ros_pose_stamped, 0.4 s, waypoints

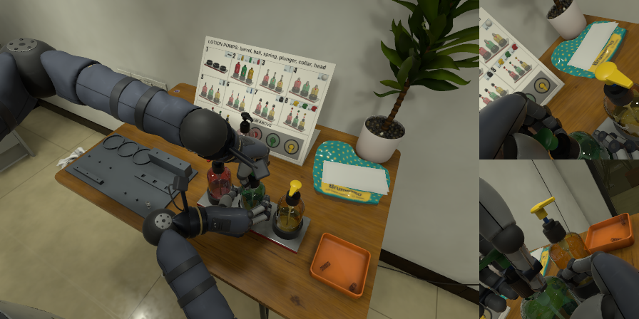R 494 -79 82, 93 -13 -35, -14 -99 0, 53, tips 16 12 124, 24 80 125, 7 80 125, -10 43 56, -22 42 51. L 498 -75 142, 0 1 -100, -93 36 0, 20, tips 18 -29 124, 19 -66 125, 4 -61 125, -12 -59 122, -27 -62 109. Base. Camera 136 -197 604, 64 27 -72, 37 -93 -1
right_pose: {position: {x: 0.4945, y: -0.0789, z: 0.0824}, orientation: {x: 0.818, y: -0.057, z: 0.571, w: 0.039}}
right_gripper: {position: 0.0529}
right_thumb: {thumb_x: 0.0158, thumb_y: 0.0121, thumb_z: 0.1243}
right_index: {index_x: 0.0237, index_y: 0.0796, index_z: 0.1254}
right_middle: {middle_x: 0.0066, middle_y: 0.0803, middle_z: 0.1251}
right_ring: {ring_x: -0.0099, ring_y: 0.0428, ring_z: 0.0555}
right_little: {little_x: -0.0220, little_y: 0.0422, little_z: 0.0507}
left_pose: {position: {x: 0.4980, y: -0.0753, z: 0.1420}, orientation: {x: -0.567, y: 0.824, z: 0.003, w: 0.002}}
left_gripper: {position: 0.0198}
left_thumb: {thumb_x: 0.0183, thumb_y: -0.0286, thumb_z: 0.1244}
left_index: {index_x: 0.0193, index_y: -0.0663, index_z: 0.1250}
left_middle: {middle_x: 0.0038, middle_y: -0.0606, middle_z: 0.1249}
left_ring: {ring_x: -0.0124, ring_y: -0.0595, ring_z: 0.1217}
left_little: {little_x: -0.0272, little_y: -0.0616, little_z: 0.1093}
base: {forward: 0.0000, left: 0.0000, turn_left: 0.000}

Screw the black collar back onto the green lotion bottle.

right_pose: {position: {x: 0.4946, y: -0.0780, z: 0.0829}, orientation: {x: 0.818, y: -0.056, z: 0.571, w: 0.038}}
right_gripper: {position: 0.0381}
right_thumb: {thumb_x: 0.0182, thumb_y: 0.0473, thumb_z: 0.1161}
right_index: {index_x: 0.0219, index_y: 0.0615, index_z: 0.1223}
right_middle: {middle_x: 0.0060, middle_y: 0.0610, middle_z: 0.1202}
right_ring: {ring_x: -0.0100, ring_y: 0.0429, ring_z: 0.0552}
right_little: {little_x: -0.0217, little_y: 0.0422, little_z: 0.0508}
left_pose: {position: {x: 0.4995, y: -0.0756, z: 0.1397}, orientation: {x: -0.253, y: 0.968, z: 0.001, w: -0.003}}
left_gripper: {position: 0.0048}
left_thumb: {thumb_x: 0.0193, thumb_y: -0.0566, thumb_z: 0.1134}
left_index: {index_x: 0.0201, index_y: -0.0457, index_z: 0.1181}
left_middle: {middle_x: 0.0042, middle_y: -0.0571, middle_z: 0.1236}
left_ring: {ring_x: -0.0124, ring_y: -0.0598, ring_z: 0.1217}
base: {forward: -0.0001, left: -0.0001, turn_left: 0.000}
